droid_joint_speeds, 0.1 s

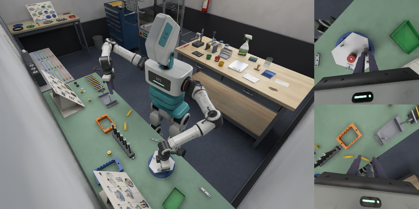R joints 143 64 -123 119 -63 94 106, 354 -295 1110, 0 0 -100, -83 -56 0, 43. L joints 104 51 -122 86 -79 70 -9, 511 342 910, 0 0 -100, 64 77 0, 13. Torso joints 400. Base. Camera 874 598 1935, -54 -45 -71, -64 76 0

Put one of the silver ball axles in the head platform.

[0.00, 0.00, 0.00, 0.00, 0.00, 0.00, 0.00, 0.66, 0.02, 0.00, 0.00, 0.01, -0.01, 0.03, 0.01, 0.79, -0.001, 0.000, 0.000, 0.00]
